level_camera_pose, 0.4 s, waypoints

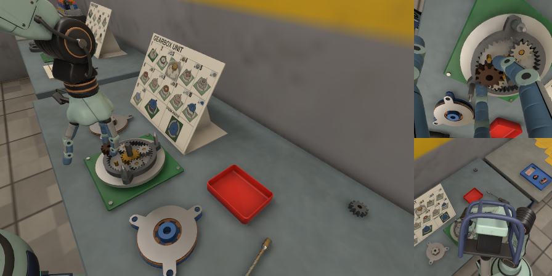R -251 356 405, 0 100 0, 78 0 62, 75, tips 0 -85 146, 23 10 153, -24 11 154. Base. Camera 465, 2 62 78, 100 -3 0
R437589351500600500578500562075t500500500i500500500m500500500 B500500500

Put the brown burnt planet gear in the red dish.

R450581349500600500578500562060t500501500i487498496m513497497
